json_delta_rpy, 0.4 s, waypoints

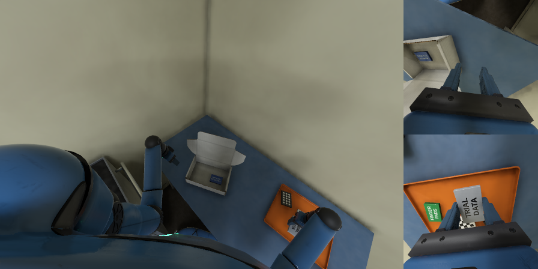R 335 -394 68, 0 0 -100, 36 93 0, 51. L 458 312 130, 17 -26 -95, 36 91 -19, 44. Base. Camera 104 23 893, 61 19 -77, 30 -95 0

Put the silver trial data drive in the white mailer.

{"right": {"position": {"x": 15.5, "y": 54.4, "z": 37.4}, "rotation": {"roll": -0.1, "pitch": 0.0, "yaw": 3.0}, "grip": 0.44}, "base": {"forward": -0.1, "left": -0.1, "turn_left": 0.0}}
